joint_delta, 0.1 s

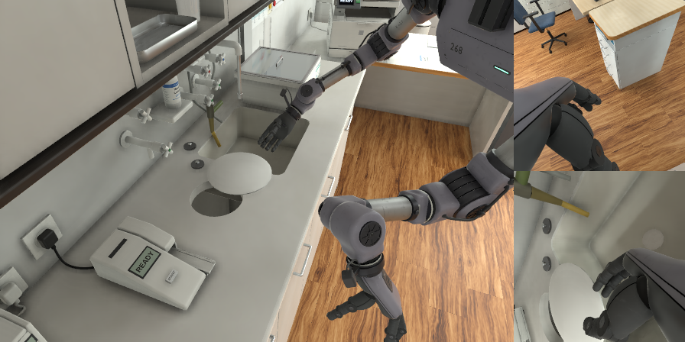R joints -26 45 92 97 -17 74, 398 -445 951, 72 69 -10, 35 -49 -80, 38, tips 15 20 124, 23 73 125, 5 73 125, -13 74 122, -34 74 109. L joints 17 -11 85 -36 -110 141, 473 292 1014, 37 5 -93, 74 -62 26, 96, tips 15 12 123, 26 -105 124, 5 -106 125, -16 -106 122, -40 -102 103. Torso joints 652. Base. Camera 763 520 1679, -25 -72 -65, -95 33 0

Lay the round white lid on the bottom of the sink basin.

R527483469453419660499t500500500i500500500m500500500r500500500l500500500 B500500500
